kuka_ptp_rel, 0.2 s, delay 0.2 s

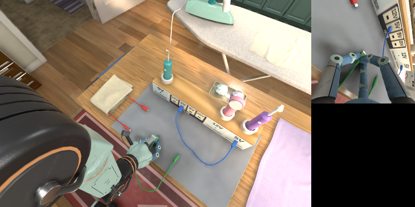R joints 3 55 133 4 -64 61, 497 -45 32, 78 -11 -61, 18 -90 40, 4, tips 0 -16 146, 0 0 138, -11 8 145. Torso joints 322. Base. Camera 379 -141 661, 37 25 -89, 51 -86 -3

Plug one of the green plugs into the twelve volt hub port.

PTP_REL {A1 0.00, A2 -0.81, A3 0.41, A4 0.01, A5 0.40, A6 -0.03}
GRIP(0.0)
SET_thumb({thumb_x 0.0, thumb_y 0.9, thumb_z -0.9})
SET_middle({middle_x 0.8, middle_y -1.2, middle_z -1.0})
